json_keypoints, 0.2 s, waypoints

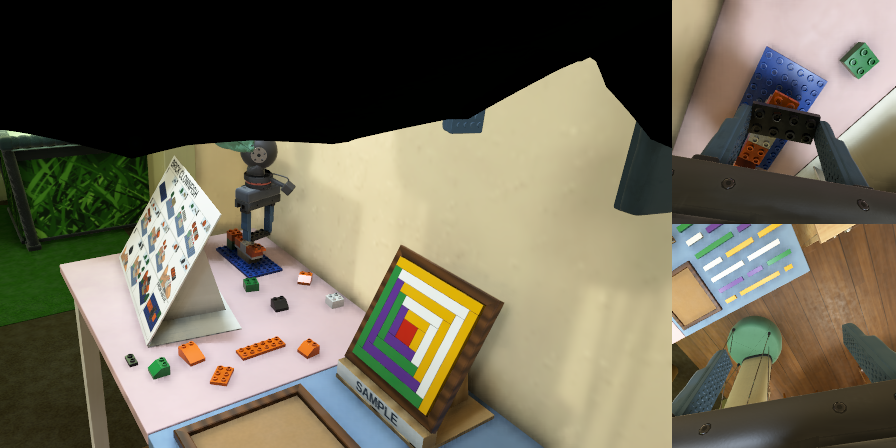R 599 -434 618, 0 0 -100, 0 -100 0, 110. L 741 654 103, 0 0 -100, -86 -51 0, 63. Base. Camera 423 -633 672, 35 86 -38, 93 -35 6
{"right": {"points": [599.4, -433.7, 737.8, 599.1, -368.6, 617.8, 599.1, -498.6, 617.7]}, "left": {"points": [741.2, 654.2, 223.2, 705.4, 633.4, 103.2, 776.4, 675.6, 103.1]}, "base": [0.0, 0.0, 0.000]}

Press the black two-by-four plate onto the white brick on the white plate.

{"right": {"points": [599.3, -433.6, 737.9, 599.0, -368.5, 617.9, 599.0, -498.5, 617.8]}, "left": {"points": [735.5, 683.7, 215.7, 700.9, 671.8, 95.8, 769.4, 695.7, 95.6]}, "base": [0.0, -0.1, 0.000]}
